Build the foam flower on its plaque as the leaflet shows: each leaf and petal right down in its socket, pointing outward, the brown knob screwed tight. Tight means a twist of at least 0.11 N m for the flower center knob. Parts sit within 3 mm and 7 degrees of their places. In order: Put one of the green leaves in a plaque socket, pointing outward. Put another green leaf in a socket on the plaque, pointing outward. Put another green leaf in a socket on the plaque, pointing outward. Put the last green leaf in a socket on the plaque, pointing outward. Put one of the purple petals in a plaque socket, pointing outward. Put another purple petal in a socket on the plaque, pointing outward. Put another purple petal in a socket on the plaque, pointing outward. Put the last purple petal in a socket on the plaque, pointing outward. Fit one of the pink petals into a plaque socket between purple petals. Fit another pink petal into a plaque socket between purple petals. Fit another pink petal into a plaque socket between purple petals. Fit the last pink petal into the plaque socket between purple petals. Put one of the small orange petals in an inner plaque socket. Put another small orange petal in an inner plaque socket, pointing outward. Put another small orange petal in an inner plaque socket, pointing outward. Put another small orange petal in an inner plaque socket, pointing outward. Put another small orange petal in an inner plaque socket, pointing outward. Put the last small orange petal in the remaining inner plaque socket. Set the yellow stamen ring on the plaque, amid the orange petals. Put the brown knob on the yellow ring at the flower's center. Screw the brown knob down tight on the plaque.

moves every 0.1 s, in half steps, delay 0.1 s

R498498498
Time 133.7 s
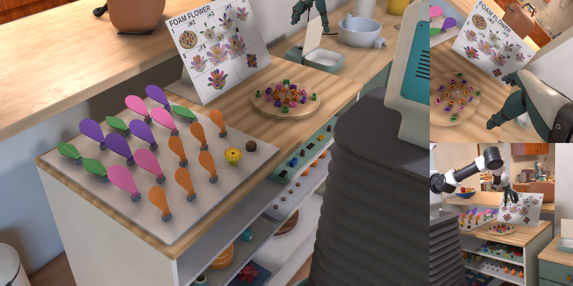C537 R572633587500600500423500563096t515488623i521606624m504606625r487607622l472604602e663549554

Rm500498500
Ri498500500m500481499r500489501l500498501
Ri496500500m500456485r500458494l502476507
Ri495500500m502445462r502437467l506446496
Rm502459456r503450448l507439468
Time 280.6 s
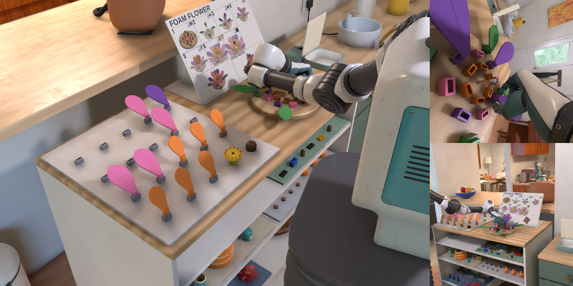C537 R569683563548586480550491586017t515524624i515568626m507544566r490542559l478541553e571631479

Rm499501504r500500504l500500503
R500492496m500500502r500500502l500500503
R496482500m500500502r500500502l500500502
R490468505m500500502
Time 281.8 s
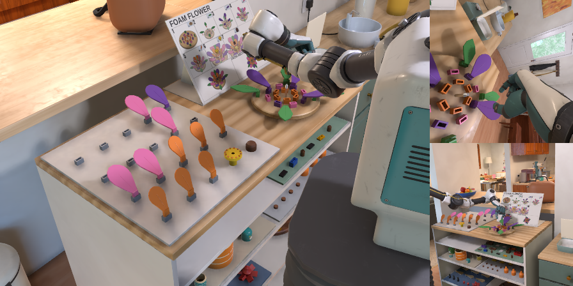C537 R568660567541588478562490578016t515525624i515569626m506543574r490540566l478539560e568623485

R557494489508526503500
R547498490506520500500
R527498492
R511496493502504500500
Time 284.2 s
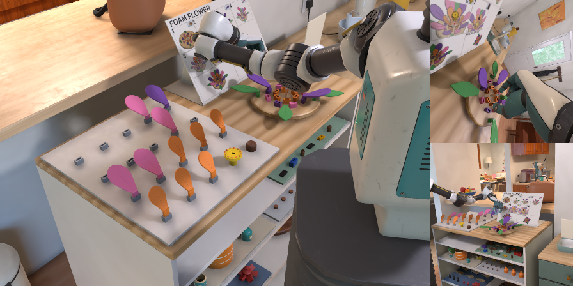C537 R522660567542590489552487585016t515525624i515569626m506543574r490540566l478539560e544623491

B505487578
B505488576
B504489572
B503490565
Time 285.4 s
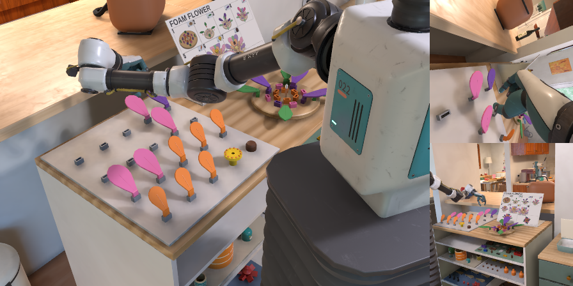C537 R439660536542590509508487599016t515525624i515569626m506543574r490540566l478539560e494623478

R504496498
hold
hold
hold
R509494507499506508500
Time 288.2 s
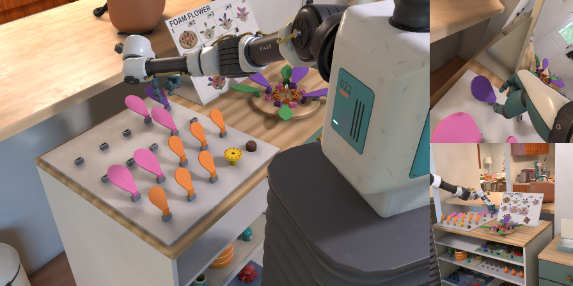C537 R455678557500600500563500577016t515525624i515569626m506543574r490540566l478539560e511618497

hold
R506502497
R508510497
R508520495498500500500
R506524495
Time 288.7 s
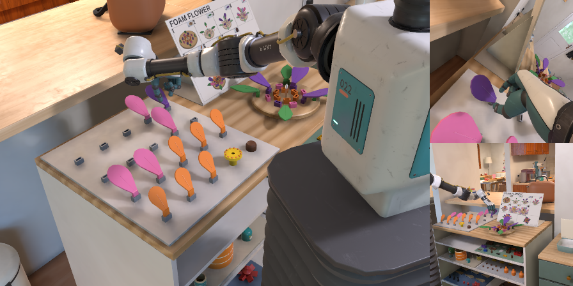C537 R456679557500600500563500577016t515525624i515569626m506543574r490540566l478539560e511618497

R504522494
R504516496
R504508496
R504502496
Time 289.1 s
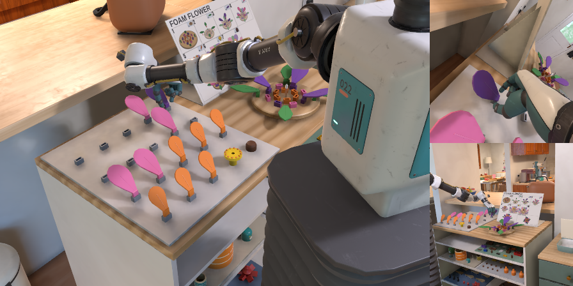C537 R456684556500600499563501577016t515525624i515569626m506543574r490540566l478539560e509621494

hold
hold
hold
Rt500505500i500493499
hold
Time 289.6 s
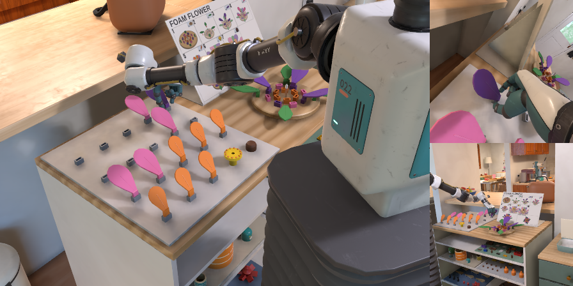C537 R456685556500600499563500577016t515525624i515569626m506543574r490540566l478539560e509621493

Rt500505500i501493500
Rt500504500i501495500
Rt500504500i501495500
Rt499504500i500494500
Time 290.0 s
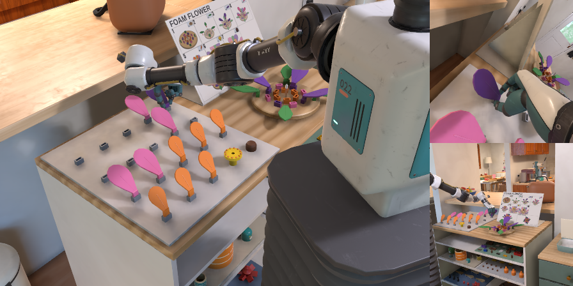C537 R456685556500600499563500577006t515531624i516561626m506543574r490540566l478539560e509621493

Rt500503499i500496499r500500499
Rt501509497i501490496m500500498r500500497l501501498
Rt502516495i503485494m500500497
Rt502517494i503485494m500500497r500500497l501500497
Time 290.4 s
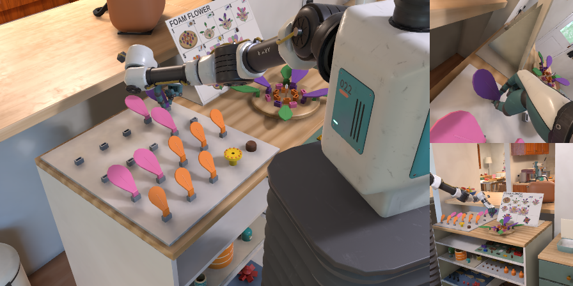C537 R456685556500600499563500577004t515532624i516558625m506543573r490540564l479539559e509621493

Rt502517494i503485494m500500497r500500497l500500497
R502494496t501509497i501491497m500500497r500500497
R502492496t501507498i501492497m500500497r500500497l500500498
R502488496m500500497r500500497l501501498
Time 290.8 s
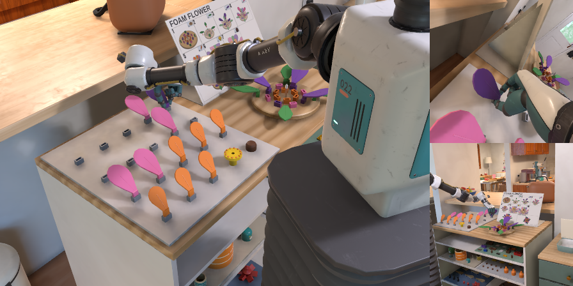C537 R456685556500600499563500577004t515532624i516559625m506543569r490540561l479540555e509622493

R502484496t501508498i501492498m500500497l501501498
R504480496m500500497r500501497l500501498
R504476496
R504474496i501491497m500501497l500501498
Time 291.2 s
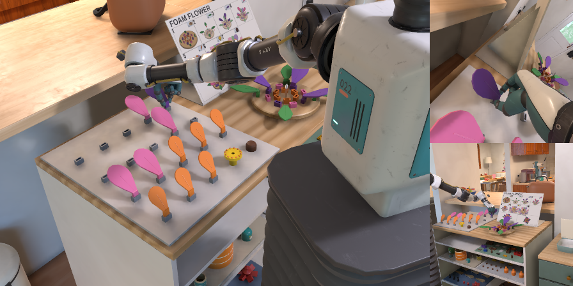C537 R456683556500600500563500577004t515533624i516559626m506544566r490541558l479541553e510621495

R502472496
R502470496r499501499l500501499
R502464494
R501458492500498498500
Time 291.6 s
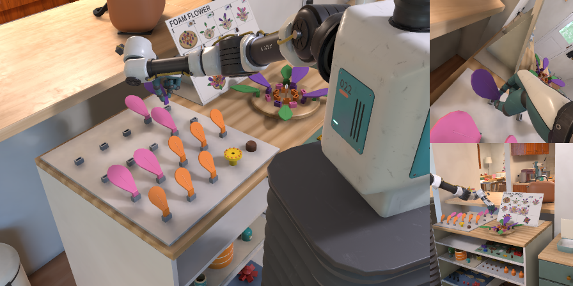C537 R456678556500600499563500577005t515532624i516559625m506545563r490541556l478542551e512618498

R495448484498492498500
R487444469494486496500
R478448454490478495500
R469456441486472495500r500501500
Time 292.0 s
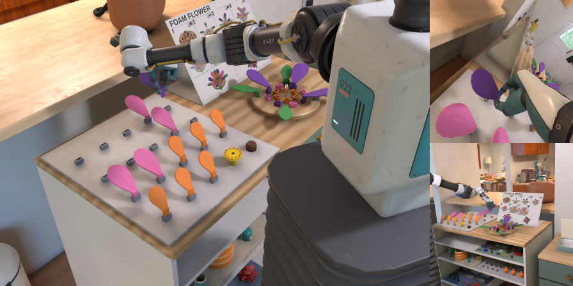C537 R454669552502600498558501581005t515532624i516559625m506545563r490542556l478542551e515612502

R463466437486468495500
R459472434484466497500
R459480434482466499500
R459484434482466499500
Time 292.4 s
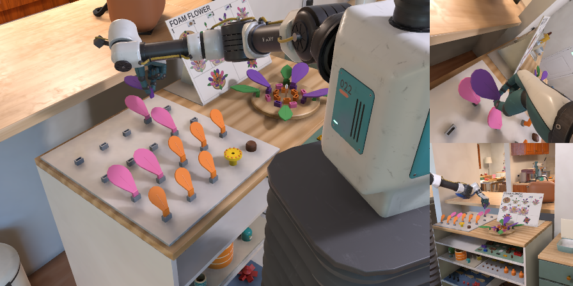C537 R446663540507599489539508592005t515532624i516559625m506545563r490542556l478542551e514610503

R461488435484466499500
R461488435486464501500
R465490435486464503500
R465492435486466503500
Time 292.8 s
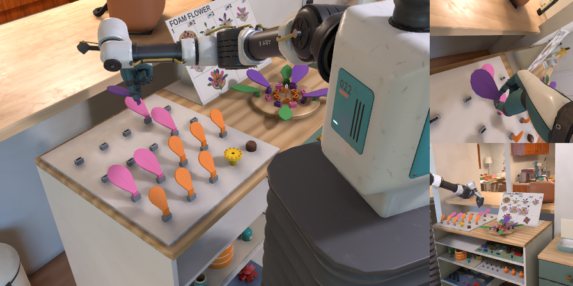C537 R438661527511597480516518597005t515532624i516559625m506545563r490542556l478542551e511613499

R465494435486466503500
R465494435486466505500
R463496435485464507500
R465496435487466507500
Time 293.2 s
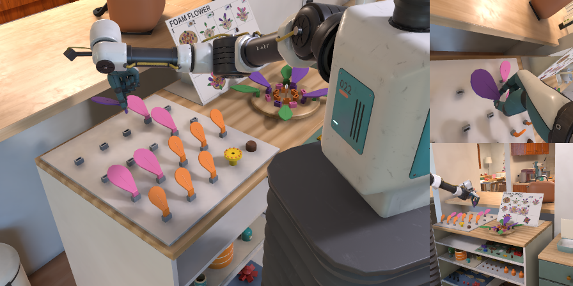C537 R431660514514595474492528596005t515532624i516559625m506545563r490542556l478542551e508617495

R469496441490470505500
R472494448492474505500
R477494458494478505500
R485492469496484504500
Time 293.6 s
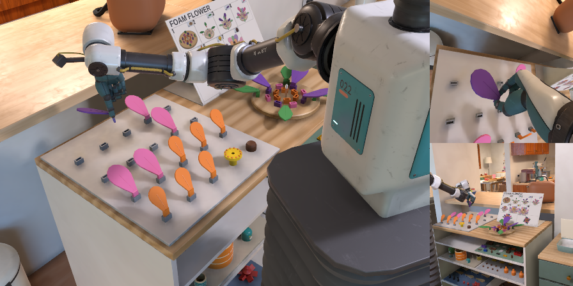C537 R424660503517594470471533590005t515532624i516559625m506545563r490542556l478542551e505621490

R492494481496490502500
hold
hold
R504496498
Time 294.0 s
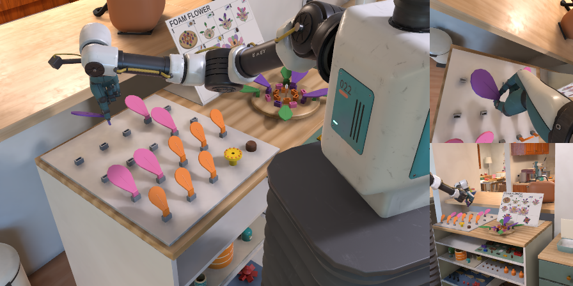C537 R422660499518593469466535587005t515532624i516559625m506545563r490542556l478542551e503622488

hold
hold
B500501497
B498503490
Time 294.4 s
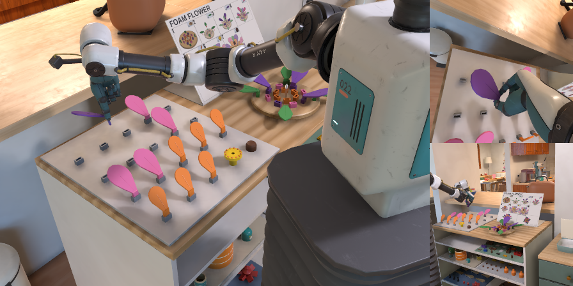C537 R423659499518593469466535587005t515532624i516559625m506545563r490542556l478542551e503622488

B497506478
B495509466
B494512455
B492514446
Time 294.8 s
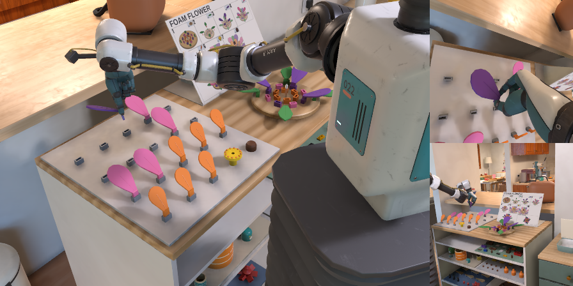C537 R433660508515593468473535590005t515532624i516559625m506545563r490542556l478542551e511622490

B491517438
B491519431
B491520425
R500496496502500500500 B490521423
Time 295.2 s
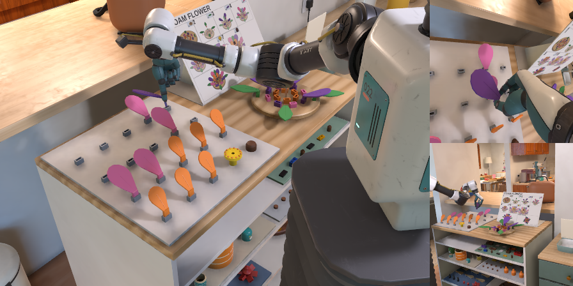C537 R464659525509593466490535593005t515532624i516559625m506545563r490542556l478542551e535622493

B489521422
B490521422
B490520424
B490519429
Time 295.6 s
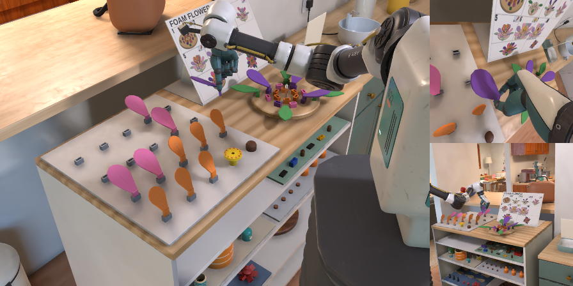C537 R500659537502594465510535593005t515532624i516559625m506545563r490542556l478542551e566623490

B491518435
B492516441
B493513451
B495510461
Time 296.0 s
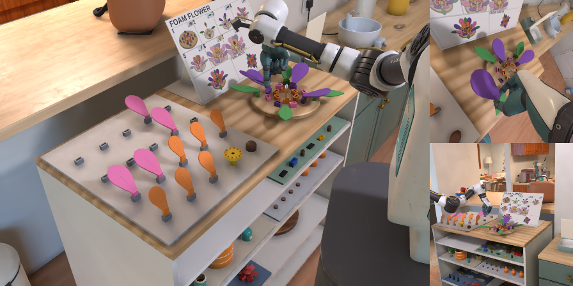C537 R539659541494594466529535589005t515532624i516559625m506545563r490542556l478542551e591622482

B496507472
B498504484
hold
hold
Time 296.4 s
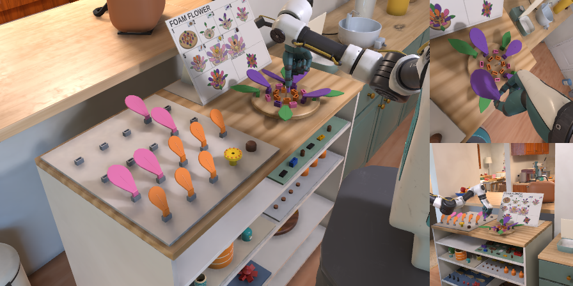C537 R552659540491594466536535587005t515532624i516559625m506545563r490542556l478542551e602622476

hold
hold
hold
hold
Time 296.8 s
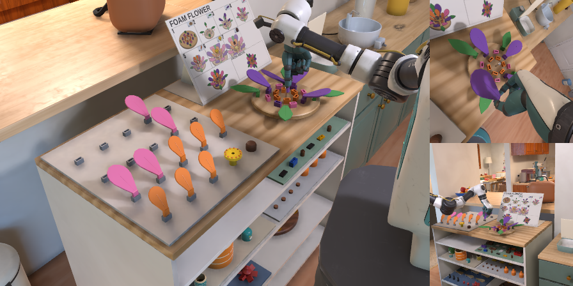C537 R552660541492594466536535587005t515532624i516559625m506545563r490542556l478542551e602623476

hold
hold
R500494500500492500500
R498492504500484502500
R498490506502478504500
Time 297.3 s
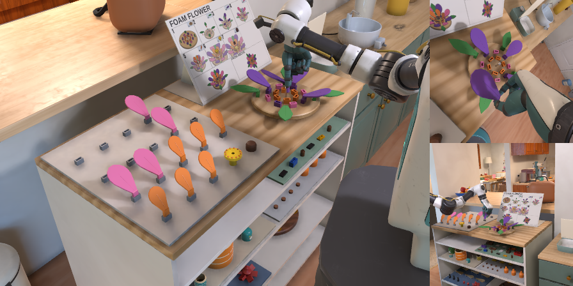C537 R552659541492594466534535587005t515532624i516559625m506545563r490542556l478542551e602622476

R495490508502474504500
R495490510502468504500
R493488511504466504500
R493488511506464504500
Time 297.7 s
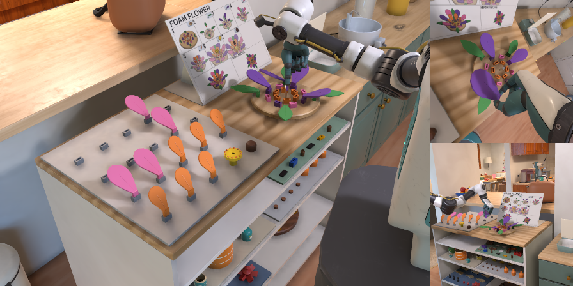C537 R551658543496594465517535592005t515532624i516559625m506545563r490542556l478542551e604621477

R495486510506462504500
R495486510506462504500
R495486510506462504500
R493490509506462502500
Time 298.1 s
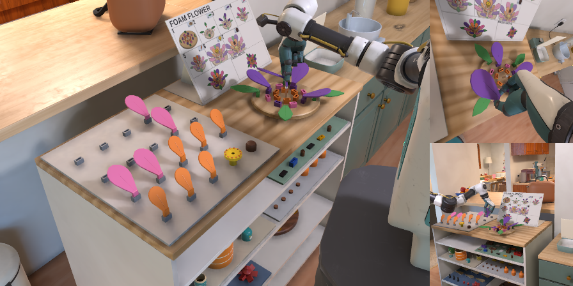C537 R550656545502595468492532594005t515532624i516559625m506545563r490542556l478542551e606618479

R493492509508462503500
R493490509508464503500
R495490510508464505500
R495492510510464505500
